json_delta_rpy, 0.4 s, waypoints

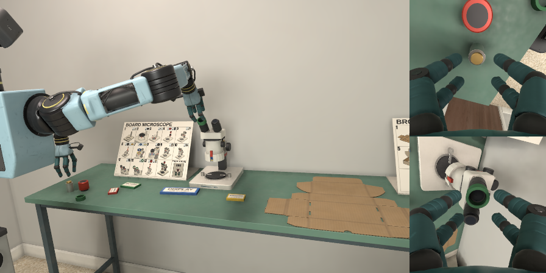R 612 -413 1110, 59 -1 -81, 78 26 57, 40, tips 18 -28 131, 19 28 131, -19 28 131, -19 -28 131. L 449 199 877, 0 0 -100, -94 -35 0, 39, tips 18 28 131, 19 -28 131, -19 -28 131, -19 28 131. Base. Camera -526 -865 1262, 92 35 -20, 34 -94 -7

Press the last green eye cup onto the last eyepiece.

{"right": {"position": {"x": -1.0, "y": -0.6, "z": 1.7}, "rotation": {"roll": 0.0, "pitch": 0.2, "yaw": 0.0}, "index": {"index_x": 0.0, "index_y": 0.4, "index_z": 0.1}, "middle": {"middle_x": 0.0, "middle_y": 0.3, "middle_z": 0.4}, "ring": {"ring_x": 0.0, "ring_y": -0.4, "ring_z": 0.4}}, "left": {"position": {"x": 0.4, "y": -0.1, "z": -0.2}, "rotation": {"roll": -0.1, "pitch": 0.0, "yaw": 0.0}, "grip": 0.36, "thumb": {"thumb_x": 0.0, "thumb_y": 0.2, "thumb_z": 0.0}, "index": {"index_x": 0.0, "index_y": -1.0, "index_z": 0.4}, "middle": {"middle_x": 0.0, "middle_y": -0.2, "middle_z": 0.1}, "ring": {"ring_x": 0.0, "ring_y": -0.2, "ring_z": 0.1}}, "base": {"forward": -0.1, "left": 0.1, "turn_left": 0.0}}
